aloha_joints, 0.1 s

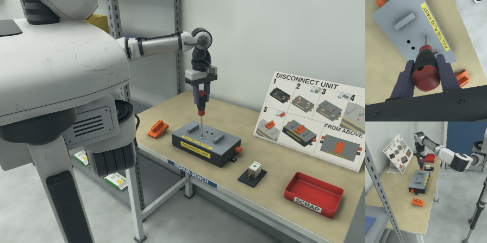R joints -82 110 78 106 -113 -94 -115, 658 192 237, 1 0 -100, -100 4 -1, 33. Torso joints 653. Base. Camera 100 -541 649, 47 74 -48, 83 -55 -3
[-1.426, 1.924, 1.368, 1.844, -1.964, -1.646, -2.001, 0.30, 0.653, 0.000, 0.000, 0.000]

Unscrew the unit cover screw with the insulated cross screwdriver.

[-1.419, 1.937, 1.385, 1.838, -1.975, -1.641, -2.521, 0.21, 0.652, 0.000, 0.000, 0.000]
